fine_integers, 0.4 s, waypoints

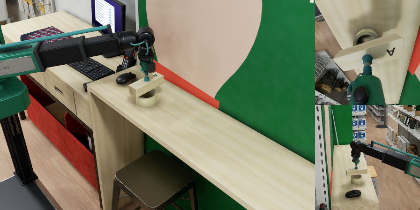R 503 586 111, 0 0 -100, 0 100 0, 0. Camera 1497 -211 846, -63 54 -56, 65 76 0
50259,58642,11148,12,31407,-11,0

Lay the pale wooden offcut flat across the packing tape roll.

50000,58633,10777,0,31416,-1,0
